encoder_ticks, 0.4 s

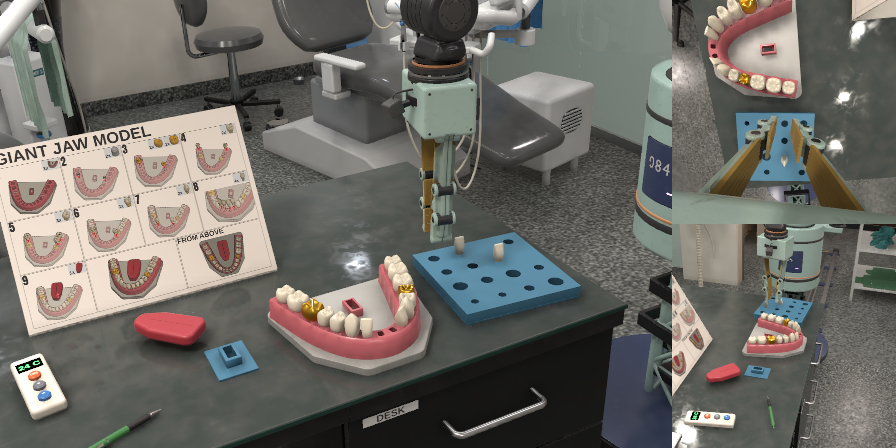R joints -2 39 125 1 14 14, 649 20 118, 2 1 -100, -23 -97 -1, 29. Torso joints 155. Base. Camera 1235 996 689, -35 -83 -45, -91 42 -6
2029,2494,3475,2064,2211,2205,29,155,0,0,2048

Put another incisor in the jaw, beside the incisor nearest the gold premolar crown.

2075,2502,3556,2048,2133,2096,29,155,0,0,2048
